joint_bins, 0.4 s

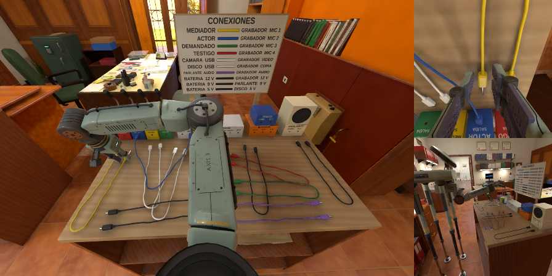R joints 5 104 -91 101 84 -90 100, 664 358 30, 35 -3 -94, 7 100 0, 28. Torso joints 618. Base. Head 0 41. Camera 240 0 506, 75 0 -66, 0 -100 0

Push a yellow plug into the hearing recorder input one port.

128 127 126 129 126 130 129 60 128 128 128 128 128 128
